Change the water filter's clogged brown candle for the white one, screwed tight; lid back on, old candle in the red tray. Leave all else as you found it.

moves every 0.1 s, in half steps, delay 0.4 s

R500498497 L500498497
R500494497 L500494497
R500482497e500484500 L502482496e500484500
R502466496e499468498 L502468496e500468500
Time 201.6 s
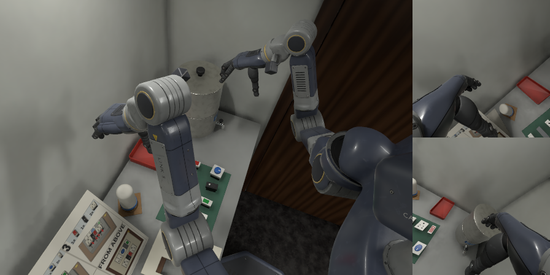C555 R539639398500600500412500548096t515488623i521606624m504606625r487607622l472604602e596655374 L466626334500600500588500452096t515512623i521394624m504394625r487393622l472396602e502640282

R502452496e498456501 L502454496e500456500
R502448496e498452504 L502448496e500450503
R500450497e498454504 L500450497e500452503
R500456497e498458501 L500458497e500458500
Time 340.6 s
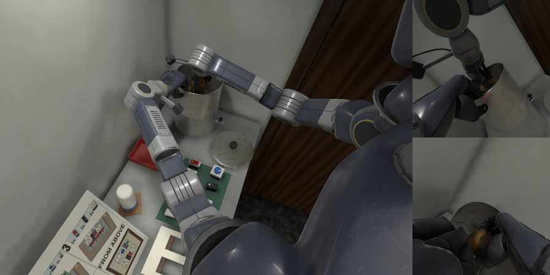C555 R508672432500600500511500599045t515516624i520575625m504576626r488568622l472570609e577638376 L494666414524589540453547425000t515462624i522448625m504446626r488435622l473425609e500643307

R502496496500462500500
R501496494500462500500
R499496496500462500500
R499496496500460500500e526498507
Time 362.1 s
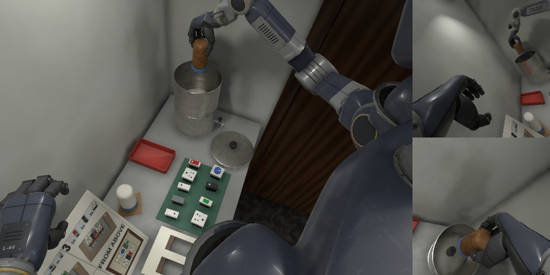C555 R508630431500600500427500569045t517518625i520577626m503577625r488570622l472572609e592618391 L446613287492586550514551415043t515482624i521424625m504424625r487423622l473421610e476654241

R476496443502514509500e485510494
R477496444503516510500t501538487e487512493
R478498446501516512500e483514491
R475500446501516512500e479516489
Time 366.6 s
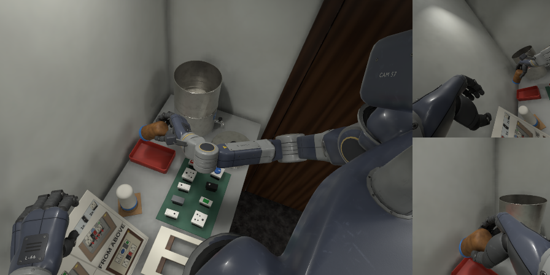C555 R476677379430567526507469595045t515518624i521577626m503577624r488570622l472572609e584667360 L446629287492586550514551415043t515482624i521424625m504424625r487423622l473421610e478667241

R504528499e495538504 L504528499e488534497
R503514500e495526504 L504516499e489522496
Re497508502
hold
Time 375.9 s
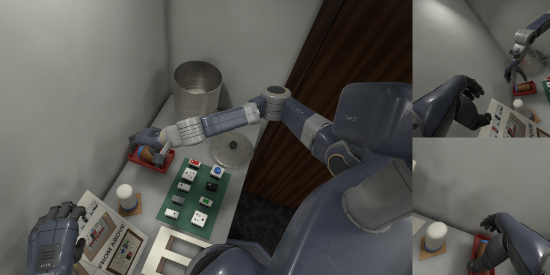C555 R466683355484599494413489547083t515498624i521595626m504596625r487596621l472597606e567644386 L446641287492586550514551415043t515482624i521424625m504424625r487423622l473421610e476681240

R465506446503480495500e454494465
R466516450500482497500e464502467
R470522455500484500500
R476520463500490503500
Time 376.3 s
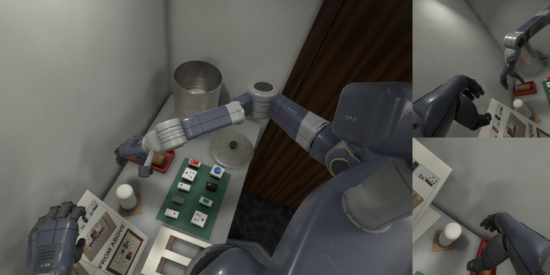C555 R460682345499600499405499530083t515498624i521595626m504596625r487596621l472597606e554636381 L446641287492586550514551415043t515482624i521424625m504424625r487423622l473421610e477681240

R485514471498494504500
R493508485500496503500
hold
hold
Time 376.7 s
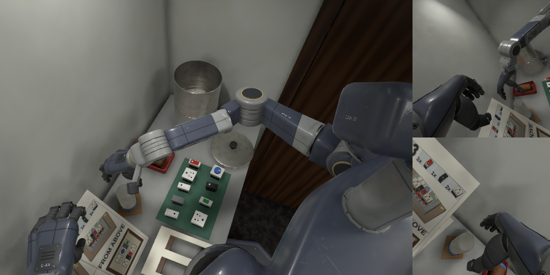C555 R452686334501600500402501518083t515498624i521595626m504596625r487596621l472597606e545635373 L446641287492586550514551415043t515482624i521424625m504424625r487423622l473421610e477681240

hold
R504504499t500504500i500497500m500496500r500496500l500498501
R508514497
R508522497i499500500m500499500l501497501
R509528498498498501500t500512500i500495500m500497500
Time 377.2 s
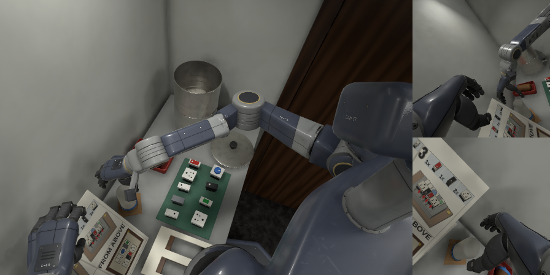C555 R450688332500600500401500515083t515498624i521595626m504596625r487596621l472597606e543637371 L446641287492586550514551415043t515482624i521424625m504424625r487423622l473421610e477681240

R507532499t500503500i500500499m500499500
R504534499t500508500i500496500m500496500e503512498
R503534500t500494500i500501500m500501500l500499501
R501532502m500501500
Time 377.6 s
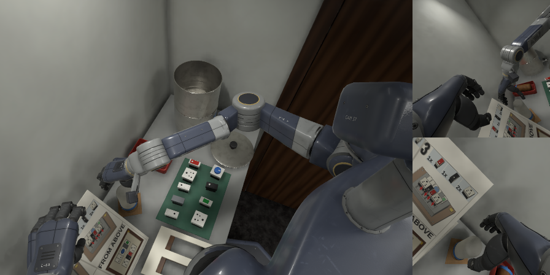C555 R451691331500600500401500515077t515501624i521593626m504593625r488593621l472595607e544639371 L446641287492586550514551415043t515482624i521424625m504424625r487423622l473421610e477681240

R503528500l499500500
R502520499l500501500
R502510499
hold
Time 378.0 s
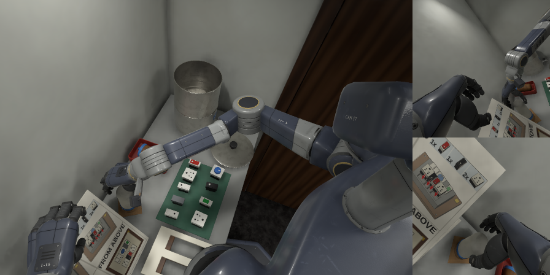C555 R451698331500600499401500515067t515508625i521590626m504590625r488593621l473594607e545642370 L446641287492586550514551415043t515482624i521424625m504424625r487423622l473421610e477681240

hold
Rt500503500i500497500m500496500r500495500l500498501
Rt500504500i500496500m500495500l500497501
Rt500504500i500496500m500495500r500495500l500497501
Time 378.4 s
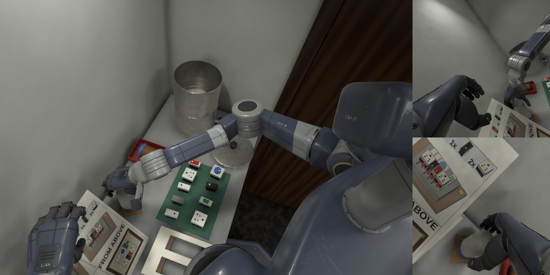C555 R451703331500600499401500515075t515502625i521591626m504592625r488593621l472594607e545644369 L446641287492586550514551415043t515482624i521424625m504424625r487423622l473421610e477681240

Rt500504500i500496500m500495500r500495500l500495501
Rt500504500i500496500m500495500r500495500l500493501
Rt500504500i500496500m500495500r500495500l500494500
Rt500504500i500496500m500495500r500495500l500495500
Rt500504500i500495500m500495500r500495500l500496500
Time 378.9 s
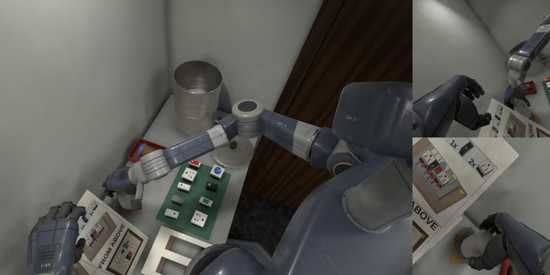C555 R451703331500600499401500515068t515505625i521588626m504588625r488588621l473591608e545644369 L446641287492586550514551415043t515482624i521424625m504424625r487423622l473421610e477681240

Rt500504500i500495500m500495500r500495500l500495500
Rt500504500i500495500m500495500r500495500l500495500
Rt500504500i500495500m499500500r500495500l500495500
Rt500499500i500494500m500501500r500495500l500495500
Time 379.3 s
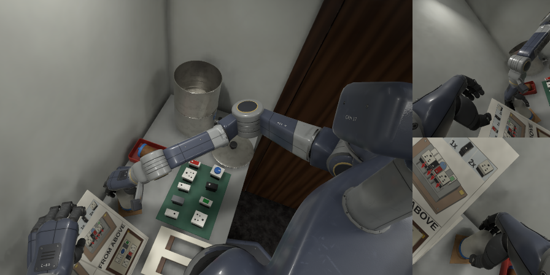C555 R451703331500600499401500515057t515510625i521583626m504581625r488581621l473583609e545644369 L446641287492586550514551415043t515482624i521424625m504424625r487423622l473421610e477681240

Ri500494500r500495500l500495500
Rt500508499i500496499m500497499r500498500l500498500
Rt501526495i500490497m500493498r500499500
Rt503539489i500483495m500490497
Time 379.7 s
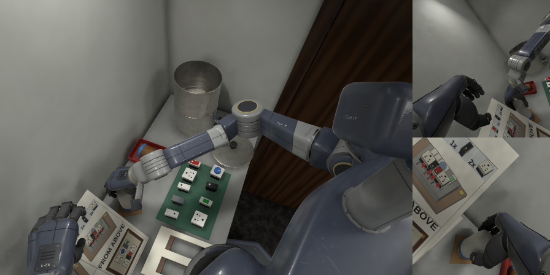C555 R451703331500600499401500515049t515513625i521577626m504577625r488576621l473577609e545644369 L446641287492586550514551415043t515482624i521424625m504424625r487423622l473421610e477681240

Rt503539488i499480495m500489498
R503498500t503539487i499478494m500486497r500494499l500498500
hold
Ri499477494
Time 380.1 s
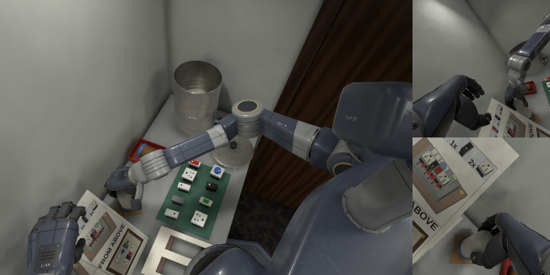C555 R451703331500600499401500515045t515516624i521574625m504577625r488571621l472573609e545644369 L446641287492586550514551415043t515482624i521424625m504424625r487423622l473421610e477681240

Rr501494499
hold
R503490500e497488500 L503490500e498492501
R503476500e497474500 L503476500e498478501
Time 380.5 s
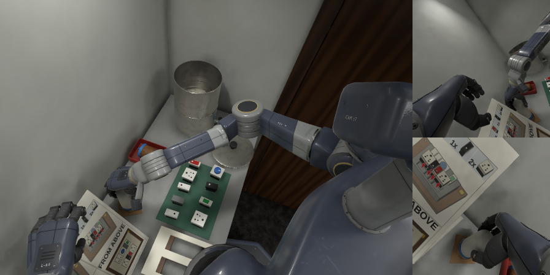C555 R451703331500600499401500515043t516518624i521574625m503577625r487570622l472571609e545645369 L446641287492586550514551415043t515482624i521424625m504424625r487423622l473421610e477681240

R502460499t500535489i499480495m501488497e499462498 L504462499e498464501
R504448499t500539487i499478494m501487496e497456500 L504452499e494456499
R504444499e498454501 L504448499e492454499
R503448500e497456500 L504452499e494454499
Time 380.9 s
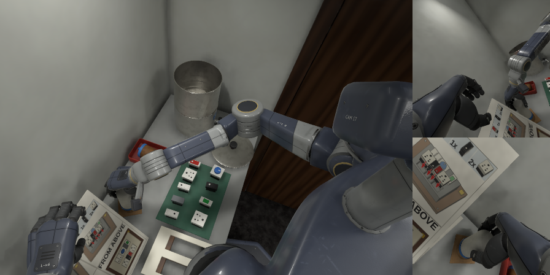C555 R451703331500600499401500515043t517518624i521574625m503577625r487569622l472571609e545644369 L446640287492586550514551415043t515482624i521424625m504424625r487423622l473421610e476680240

R501456502e498458497 L503458500e500458500
R503456500e498460497 L503458500e500458500
R504456499e499460498 L504456499e498458501
R503458500e499458498 L504458499e501460502
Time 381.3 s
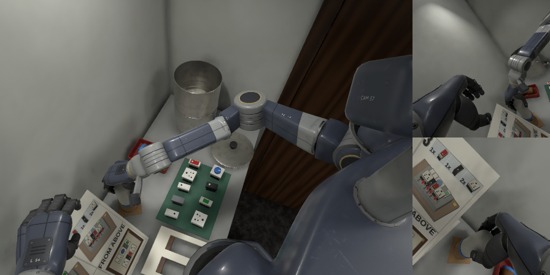C555 R451693331500600499401500515043t517517624i521574625m503577625r487569622l472571609e545635370 L446630287492586550514551415043t515482624i521424625m504424625r487423622l473421610e475671240

R503458500e498458497 L503460500e503460500
R502460499e498460497 L503464500e506462501
R503470498e499466496 L504472499e511470504
R504486499t499538487m502486496r501494498 L504486499e508484504
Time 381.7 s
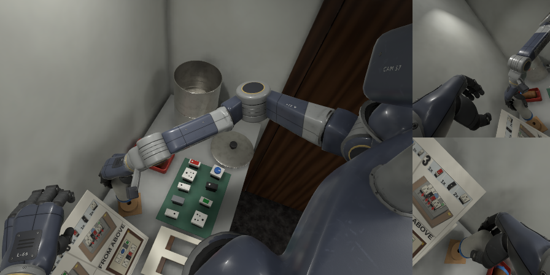C555 R451683331500600499401500515043t517517624i521574625m503577625r487569622l472571609e545626370 L446621287492586550514551415043t515482624i521424625m504424625r487423622l473421610e475662240

hold
hold
hold
R503494500
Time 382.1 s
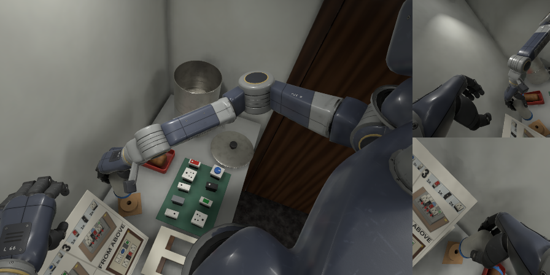C555 R451676331500600499401500515043t517517624i521574625m503577625r487569622l472571609e545617370 L446614287492586550514551415043t515482624i521424625m504424625r487423622l473421610e476654240

hold
Re504520492
R502496499e509544483
Re512554476
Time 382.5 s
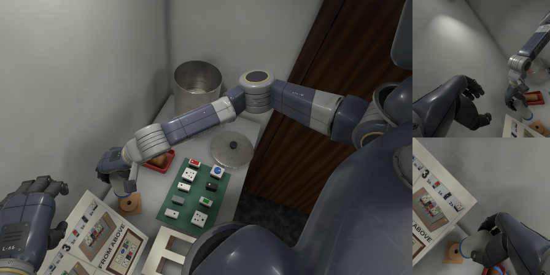C555 R451676331500600499401500515043t515517624i521574625m504577625r488570622l472571609e545617369 L446613287492586550514551415043t515482624i521424625m504424625r487423622l473421610e477654240

Re511554471
Re511550469
Re510546467
Re508542465
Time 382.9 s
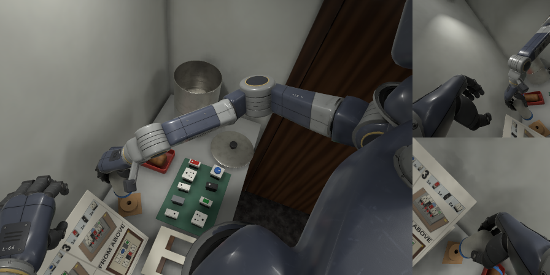C555 R451675331500600499401500515043t515517624i521574625m504577625r488570622l472571609e546621368 L446613287492586550514551415043t515482624i521424625m504424625r487423622l473421610e477654241

Re506540462
Re506538459
Re505532461
hold
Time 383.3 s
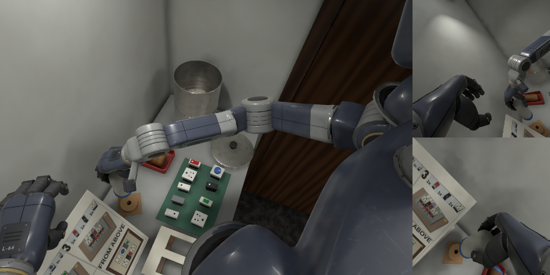C555 R451675331500600499401500515043t515517624i521574625m504577625r488570622l472571609e549633361 L446613287492586550514551415043t515482624i521424625m504424625r487423622l473421610e477654241

hold
R504494502
R511488511501502502500
R519478521
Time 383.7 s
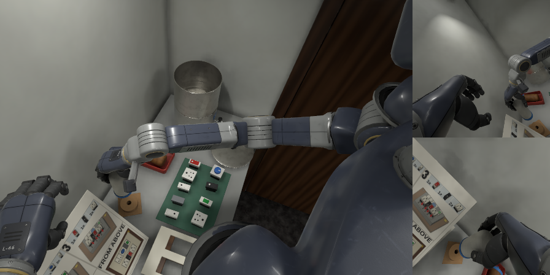C555 R451675331500600499401500515043t515517624i521574625m504577625r488570622l472571609e550641353 L446613287492586550514551415043t515482624i521424625m504424625r487423622l473421610e477654240

R526470533502502499500
R530462545502502499500
R533460548500502500500
R534462547500504500500
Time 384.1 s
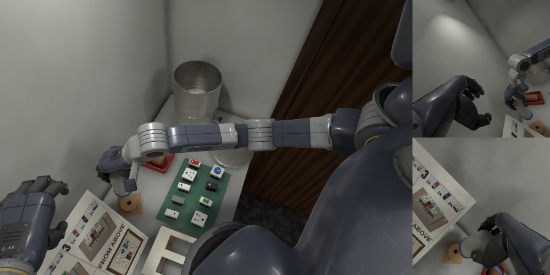C555 R452675332499600499401499515043t515517624i521574625m504577625r488570622l472571609e551642353 L446613287492586550514551415043t515482624i521424625m504424625r487423622l473421610e477654241

R534460547
R535458548502502499500
R535458548
R534460550
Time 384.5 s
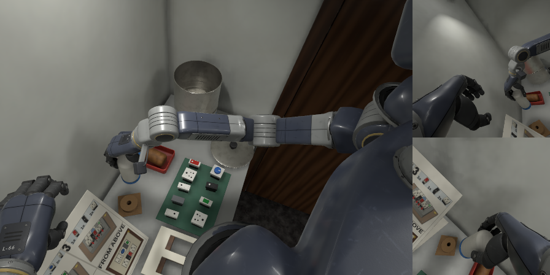C555 R458668341499600500401499517043t515517624i521574625m504577625r488570622l472571609e555643357 L446613287492586550514551415043t515482624i521424625m504424625r487423622l473421610e477654240

R532462551
R531462552
R530458548
R530456548
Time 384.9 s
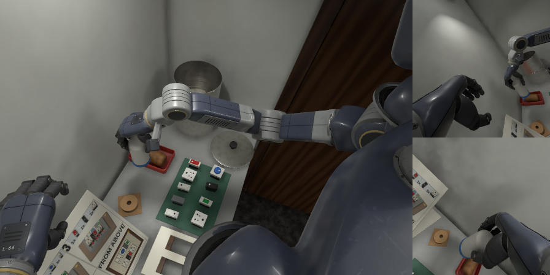C555 R465659352500600501402500518043t515517624i521574625m504577625r488570622l472571609e560642362 L446613287492586550514551415043t515482624i521424625m504424625r487423622l473421610e477654240

R529452546
R529450546
R529450543
R529452541e508474527
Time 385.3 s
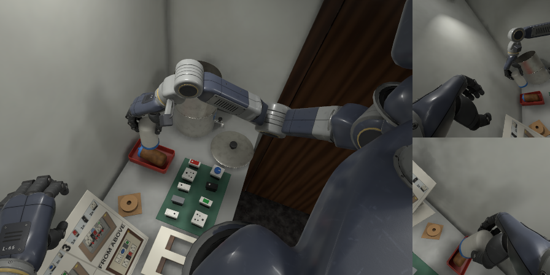C555 R471651363500600501402500519043t515517624i521574625m504577625r488570622l472571609e563641366 L446613287492586550514551415043t515482624i521424625m504424625r487423622l473421610e477654240

R530452542e509474528
R533454545e510478525
R533462548t502539487m500486496e512480521
R531466552e514480522
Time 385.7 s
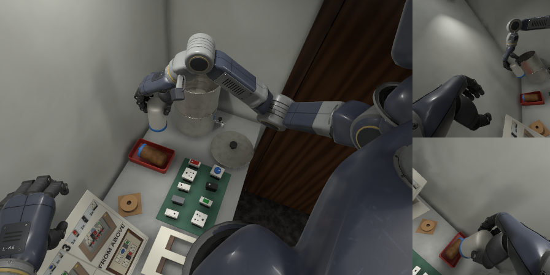C555 R477641373500600501402500518043t515517624i521574625m504577625r488570622l472571609e565637371 L446613287492586550514551415043t515482624i521424625m504424625r487423622l473421610e477654240

R533472555
R534474557
R536484558
R538492559
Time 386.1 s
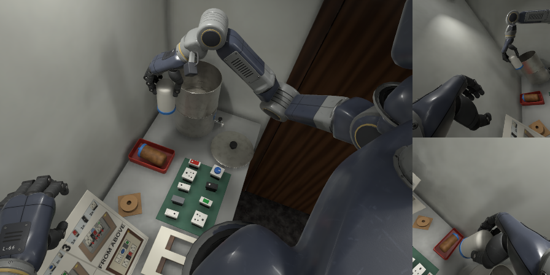C555 R482633381500600501402500518043t515517624i521574625m504577625r488570622l472571609e567632377 L446613287492586550514551415043t515482624i521424625m504424625r487423622l473421610e477654240

R537496560
R535496561
R532498561
R533500558500498500500
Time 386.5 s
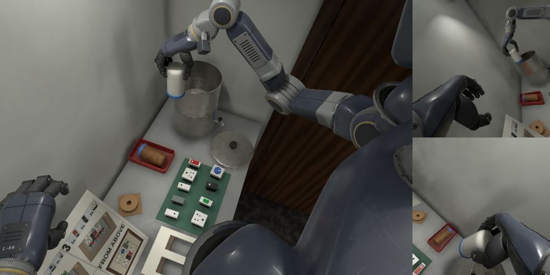C555 R490628395500600501402500518043t516517624i521574625m504577625r488570622l472571609e571629381 L446613287492586550514551415043t515482624i521424625m504424625r487423622l473421610e477654240

R533500558
R531502559
R533502558501498502500
R535502554
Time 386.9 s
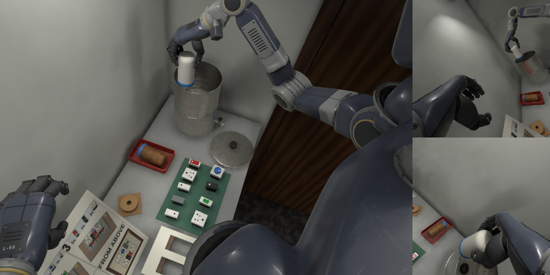C555 R497628409500600500402500518043t516517624i521574625m504577625r488570622l472571609e576628384 L446613287492586550514551415043t515482624i521424625m504424625r487423622l473421610e477654240

R529500543500498500500
R520498532502498499500
R511496517
hold
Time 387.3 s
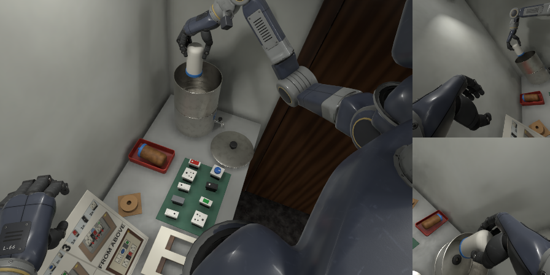C555 R504629422500600500401500517043t516517624i521574625m504577625r488570622l472571609e579625386 L446613287492586550514551415043t515482624i521424625m504424625r487423622l473421610e477654240

hold
hold
hold
R502498496
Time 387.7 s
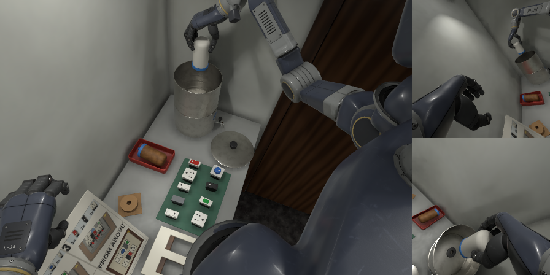C555 R508629430500600501401500516043t516517624i521574625m504577625r488570622l472571609e581623388 L447613287492586550514551415043t515482624i521424625m504424625r487423622l473421610e477654240

hold
R502498496
hold
hold
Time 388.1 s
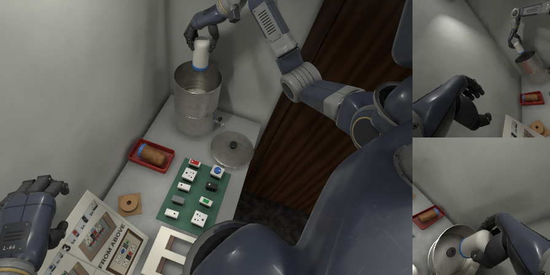C555 R508629430500600501401500516043t516517624i521574625m504577625r488570622l472571609e581623388 L447613287492586550514551415043t515482624i521424625m504424625r487423622l473421610e477654240

hold
R500506500498498501500
R500516500
R498528501498496501500
R495534504500494500500e505508496
R497538502500494500500
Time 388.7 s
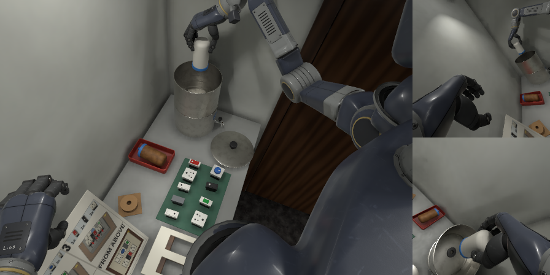C555 R508629430500600501401500516043t516517624i521574625m504577625r488570622l472571609e581623387 L447613287492586550514551415043t515482624i521424625m504424625r487423622l473421610e477654240

R500536500500494500500
R503538498500494500500
R503538498500494500500
R503540498500494500500
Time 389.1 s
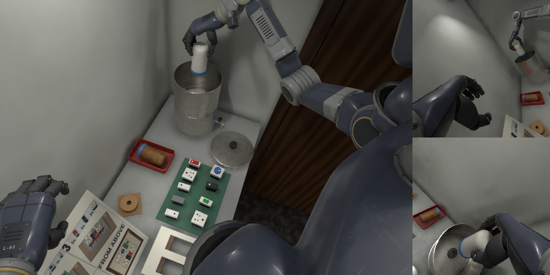C555 R507635430500600500401500512043t516517624i521574625m504577625r488570622l472571609e581625387 L447613287492586550514551415043t515482624i521424625m504424625r487423622l473421610e477654240

R503540498500494500500t500539488m501486496
R503542498500494500500
R503540498501494502500
R503540498501494502500
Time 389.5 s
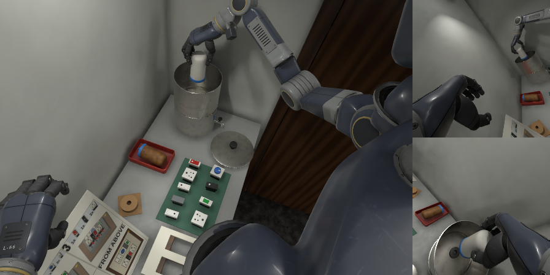C555 R507644430500600499400500508043t516517624i521574625m504577625r488570622l472571609e582629385 L447613287492586550514551415043t515482624i521424625m504424625r487423622l473421610e477654240

R503540500500494500500
R502542499500494500500
R500538497500494500500
R502532496
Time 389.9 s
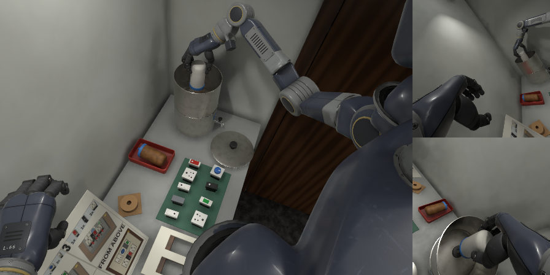C555 R507653430500600499400500504043t515517624i521573625m504577625r488570622l472571609e583633382 L447613287492586550514551415043t515482624i521424625m504424625r487423622l473421610e477654240

R502522499501498502500
R502508499
Rt502539487i499479495
hold
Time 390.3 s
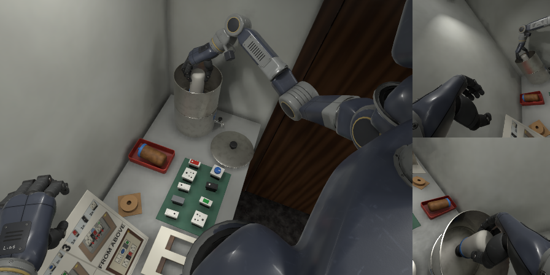C555 R507664430500600499400500499043t515517625i521573625m504577625r488570622l472571609e583635380 L447613287492586550514551415043t515482624i521424625m504424625r487423622l473421610e477654240

R503498498
hold
hold
R504500499
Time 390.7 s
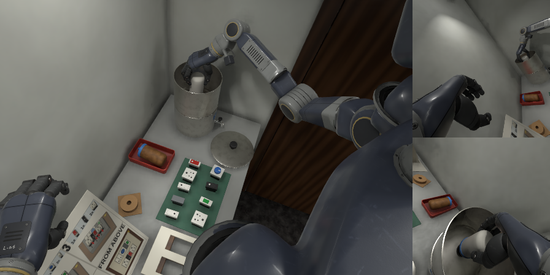C555 R507667430499600500400499498043t515517625i521573625m504577625r488570622l472571609e583637380 L447613287492586550514551415043t515482624i521424625m504424625r487423622l473421610e477654240

R504502499
R506504498
R504504499
R504504499
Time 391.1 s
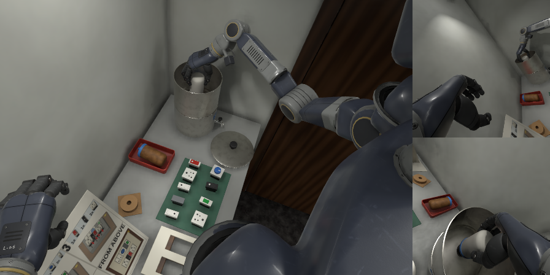C555 R507667430499600500400499498043t515517624i521573626m504577625r488570621l472571609e583637380 L447613287492586550514551415043t515482624i521424625m504424625r487423622l473421610e477654240

R503502498
R503502498
R502502499
R502504499
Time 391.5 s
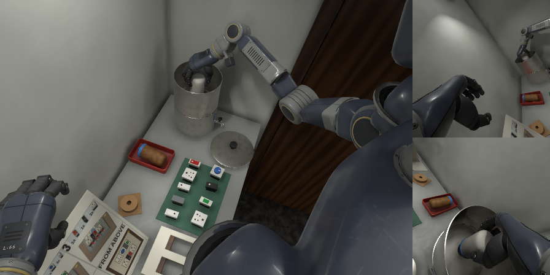C555 R508668430499600500400499498043t515517624i521573626m504577625r488570621l472571609e584637379 L447613287492586550514551415043t515482624i521424625m504424625r487423622l473421610e477654240

R502504499
R503504498
R503502498
R502500499
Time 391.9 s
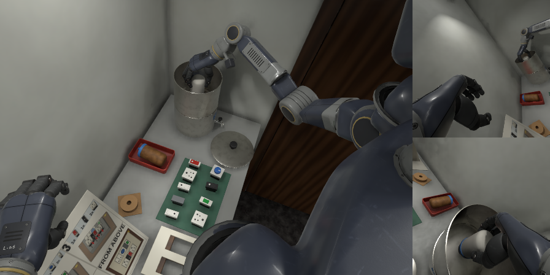C555 R508670430499600500400499498043t515517624i521573626m504577625r488570621l472571609e584638379 L447613287492586550514551415043t515482624i521424625m504424625r487423622l473421610e477654240

R502500499
hold
hold
hold
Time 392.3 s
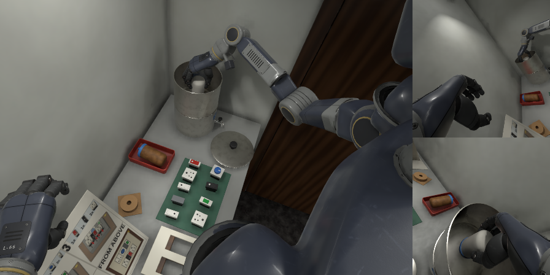C555 R508671430499600500400499498043t515517624i521573626m504577625r488570621l472571609e584638378 L447613287492586550514551415043t515482624i521424625m504424625r487423622l473421610e477654240

R503498498
R503500498
R503502498t503539487
R502502499
R502502499
R502504499
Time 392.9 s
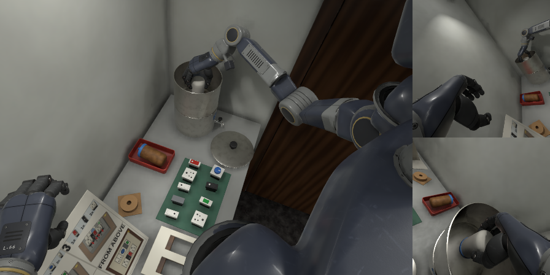C555 R508672430499600500400499498043t515517624i521573626m504577625r488570621l472571609e584638378 L447613287492586550514551415043t515482624i521424625m504424625r487423622l473421610e477654240

hold
hold
R502502499500508500500
R502502499500516500500
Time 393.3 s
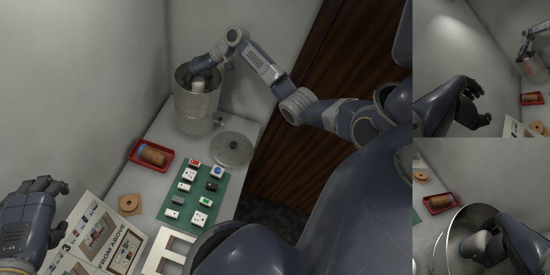C555 R508672430499600500400499498043t515517624i521573626m504577625r488570621l472571609e584638378 L447613287492586550514551415043t515482624i521424625m504424625r487423622l473421610e477654240

R502502499500526500500
R499502498500532500500
R499502498500536500500e512516486
R502502499500536500500
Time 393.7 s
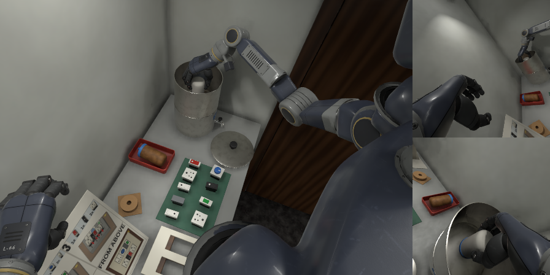C555 R508672430500600500400500500043t516517624i521573626m504577625r488569621l472571609e584639378 L447613287492586550514551415043t515482624i521424625m504424625r487423622l473421610e477654241

R502502499500536500500
R502502499500536500500
R502502499500536500500
R502502499500536500500
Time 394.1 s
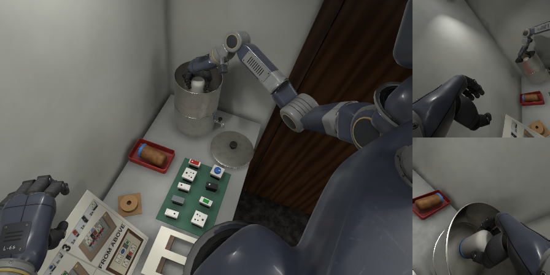C555 R508672430500600500402500522043t516517624i521573626m504577625r488569621l472571609e586642375 L447613287492586550514551415043t515482624i521424625m504424625r487423622l473421610e477654241

R503502500500536500500
R503502500500536500500
R503502500500538500500
R503502500499538498500
